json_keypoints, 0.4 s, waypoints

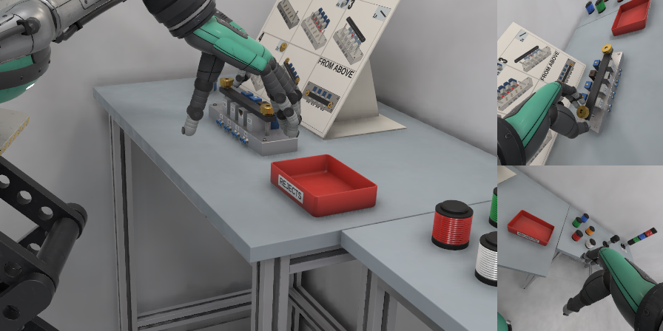R 410 -170 187, 0 0 -100, 99 17 0, 96, tips 15 -12 123, 21 106 124, 4 106 125, -13 107 122, -28 104 102. L 382 425 86, -1 1 -100, -96 29 1, 34, tips 15 -22 124, 24 -72 125, 6 -71 125, -10 -40 66, -22 -39 59. Camera 410 -1021 466, 1 93 -36, 100 -1 2
{"right": {"points": [409.6, -170.8, 306.6, 352.6, -180.3, 186.5, 467.0, -160.6, 186.7], "thumb": [14.9, -12.0, 123.1], "index": [21.1, 105.6, 124.2], "middle": [4.0, 106.3, 125.3], "ring": [-12.5, 106.7, 121.6], "little": [-28.2, 104.4, 102.2]}, "left": {"points": [382.9, 423.5, 206.5, 356.2, 433.1, 86.7, 408.2, 417.1, 86.2], "thumb": [14.9, -22.1, 124.5], "index": [23.7, -71.6, 125.4], "middle": [6.0, -71.3, 125.1], "ring": [-10.0, -40.2, 66.0], "little": [-21.7, -39.1, 59.4]}}

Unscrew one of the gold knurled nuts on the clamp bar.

{"right": {"points": [409.6, -170.5, 306.7, 352.6, -180.1, 186.6, 466.9, -160.4, 186.9]}, "left": {"points": [384.0, 425.6, 207.1, 369.5, 449.2, 87.2, 398.0, 402.9, 87.0], "thumb": [14.9, -21.8, 124.5], "index": [23.3, -71.8, 125.4], "middle": [5.9, -71.8, 125.2], "ring": [-9.9, -40.4, 66.2], "little": [-21.5, -39.0, 59.4]}}
